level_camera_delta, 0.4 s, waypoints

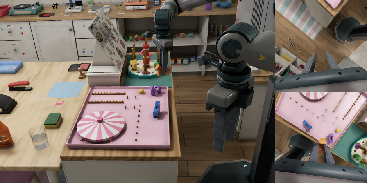R 96 622 1278, 0 100 -1, -35 1 94, 20. L 193 476 550, 0 100 0, 71 0 71, 42. Base. Camera 1570, -3 50 86, 100 5 0

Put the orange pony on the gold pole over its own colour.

R511474639501559500480 L500500501 B500500500
